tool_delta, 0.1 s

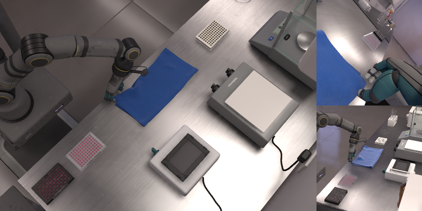R -146 1366 626, 0 100 0, -65 0 -76, 26, tips 13 20 104, 18 59 105, 4 59 105. Camera 2295, 1 92 39, 100 -1 0

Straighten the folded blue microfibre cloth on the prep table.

R502499504499500509501t500500500i500500500m500500499
